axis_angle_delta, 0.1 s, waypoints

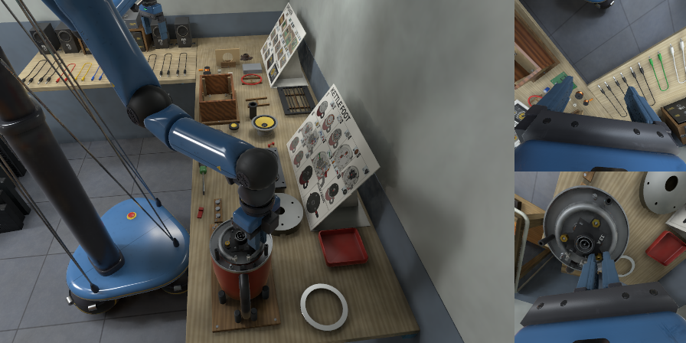R 124 -741 218, 0 0 -100, 100 7 0, 13. L 521 309 270, 0 0 -100, -16 99 0, 94. Base. Camera -160 -1034 841, 49 51 -70, 72 -70 0

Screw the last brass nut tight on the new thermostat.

right position: 0.3 0.2 0.4; rotation: 0.00 0.00 1.00 33.8
left position: 0.0 0.0 0.0; rotation: 0.01 -0.06 -1.00 0.5
base: 0.0 0.0 0.0
